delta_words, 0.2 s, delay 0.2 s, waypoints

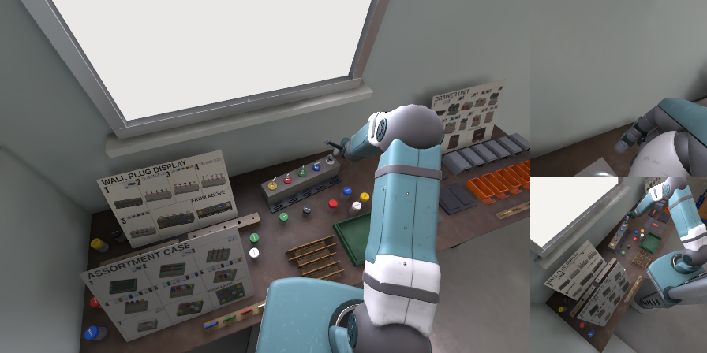R 290 768 659, -30 93 23, 61 0 79, 34, tips 15 13 125, 15 80 126, 6 43 74. Base. Camera 910, 0 82 58, 100 0 0

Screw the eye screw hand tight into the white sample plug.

R up 14 tipnear 4 ccw 5 tipright 3 open 1t500500500i500500500m500500499 B500500499
